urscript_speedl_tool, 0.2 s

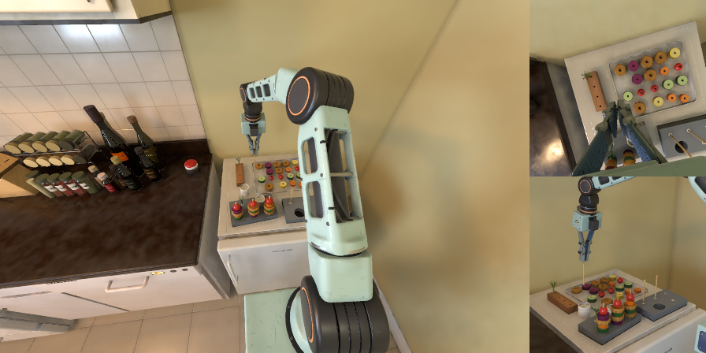R -49 510 671, -2 99 15, 99 0 12, 4. Base. Camera 718, 0 72 70, 100 0 0

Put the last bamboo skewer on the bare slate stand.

speedl(in_tool([-0.126, 0.192, -0.026, 0.00, 0.00, 0.00]), a=5)
rq_move(255)
set_base([0.000, 0.000, 0.00])
